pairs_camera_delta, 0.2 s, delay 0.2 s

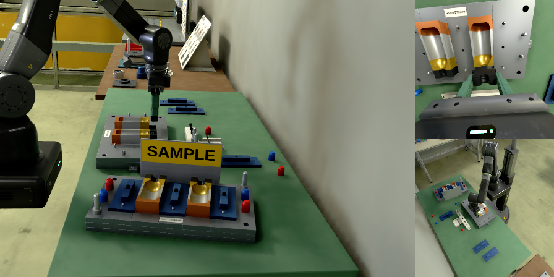R -169 -93 1427, -7 93 37, -13 -38 92, 50. Base. Camera 1412, 6 -93 -37

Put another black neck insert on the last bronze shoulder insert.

position x=-2 y=+11 z=+4 rotation rx=+0.3 ry=+0.6 rz=+0.0 grip=-10 | base forward=+0 left=+0 turn_left=+0.0
